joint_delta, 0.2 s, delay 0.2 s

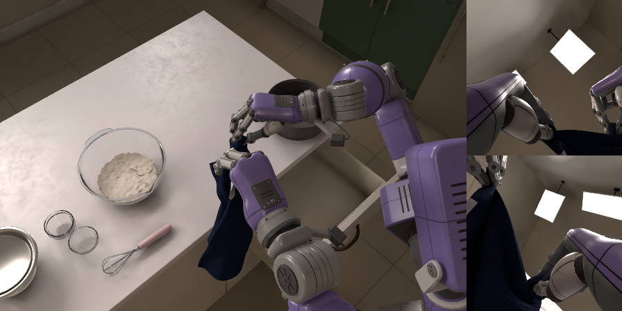R joints -13 116 92 113 -108 71 -123, 524 -229 1333, 61 13 -78, 79 -5 61, 1, tips 16 36 125, 20 53 126, 4 51 126, -10 43 55. L joints 152 25 -69 81 -83 39 -170, 528 -93 1434, 48 -62 -62, -25 58 -77, 0, tips 14 -38 125, 20 -50 125, 3 -49 126, -12 -47 122. Torso joints 375. Camera 510 310 2047, 3 -57 -82, -100 -5 0

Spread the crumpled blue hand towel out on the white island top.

R482504495496529473486499t502529487i500484493m501488493r500500500 L495404616349453570476501t505470487i499517492m502508496r500499500
